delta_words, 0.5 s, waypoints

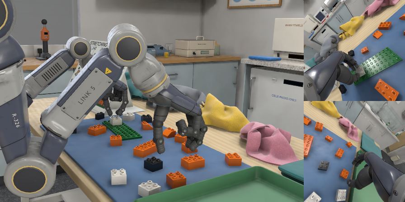R 56 240 670, 0 100 0, 92 0 38, 52, tips 15 13 124, 24 80 125, 6 80 125, -10 40 66, -21 40 60. L -114 278 1090, 0 100 0, -90 0 -44, 14, tips 15 -29 124, 24 -59 126, 6 -58 126, -10 -40 66, -21 -39 60. Base. Camera 338, 0 22 98, 100 -2 0

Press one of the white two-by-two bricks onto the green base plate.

R right 0 open 1t500500500i500500500m500499500r500500500l500500500 L down 11 close 14t500491500i500509499m500507500r500500500l500500500 B500500500
